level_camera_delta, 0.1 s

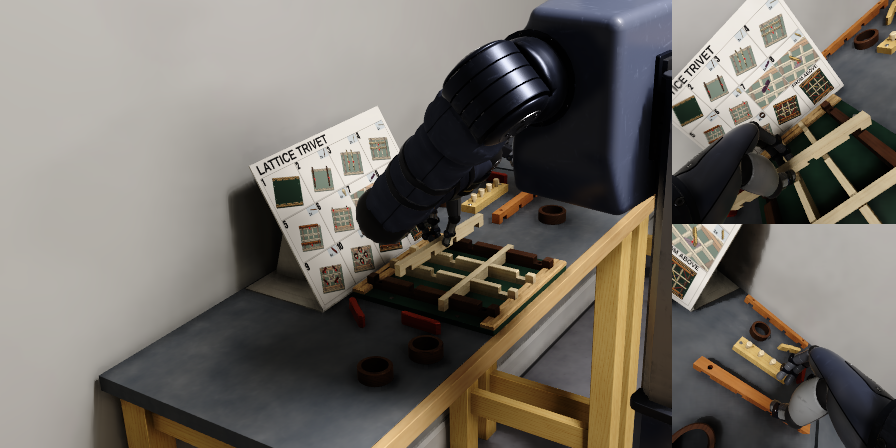R 380 763 2086, 0 100 0, -81 0 59, 30, tips 15 24 124, 24 69 125, 6 69 125, -10 40 66, -21 39 60. L 153 771 1706, 1 100 0, 76 -1 -65, 8, tips 15 -34 124, 24 -57 125, 6 -57 126, -10 -43 56, -22 -42 51. Base. Camera 866, -2 39 92, 100 6 0

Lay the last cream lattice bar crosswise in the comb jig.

R500500500500500500499t500500500i500500500m500500500r500501499l500500499 L507506512500493501492t501489497i499506498m500505497r500501500l500500500
